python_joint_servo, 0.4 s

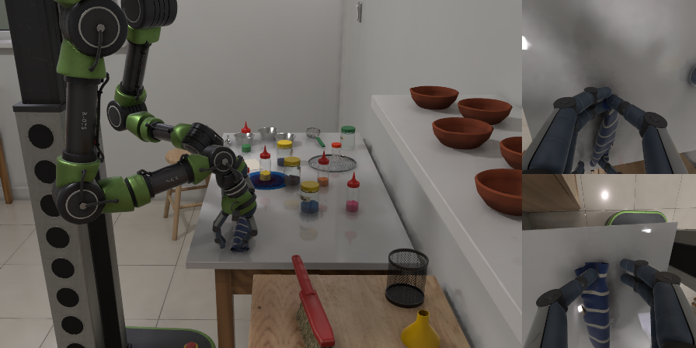R joints -32 -18 118 -13 -74 -152, 333 -78 23, -19 -2 -98, -98 -9 19, 31, tips 0 -25 146, 12 23 147, -12 23 147. L joints -39 -32 126 -40 -58 -126, 336 117 43, 21 1 -98, 97 8 21, 0, tips 0 6 143, 12 -5 145, -12 -7 145. Torso joints 618. Base. Camera 507 -1347 728, -7 93 -37, 100 7 -1
right.servo_j([-0.556, -0.310, 2.063, -0.230, -1.298, -2.661])
right.gripper.move(0.031)
right.move_thumb(0.000, -0.025, 0.146)
right.move_index(0.012, 0.023, 0.147)
right.move_middle(-0.012, 0.023, 0.147)
left.servo_j([-0.675, -0.553, 2.191, -0.691, -1.007, -2.202])
left.gripper.move(0.000)
left.move_thumb(0.000, 0.006, 0.143)
left.move_index(0.012, -0.005, 0.145)
left.move_middle(-0.012, -0.007, 0.145)
torso.move(0.618)
base.move(0.000, 0.000, 0.000)

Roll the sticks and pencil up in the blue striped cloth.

right.servo_j([-0.556, -0.309, 2.061, -0.230, -1.298, -2.661])
right.gripper.move(0.033)
right.move_thumb(0.000, -0.026, 0.146)
right.move_middle(-0.012, 0.024, 0.147)
left.servo_j([-0.773, -0.593, 2.174, -0.873, -0.989, -2.008])
left.move_thumb(0.000, 0.003, 0.142)
left.move_index(0.012, -0.005, 0.144)
left.move_middle(-0.012, -0.003, 0.144)
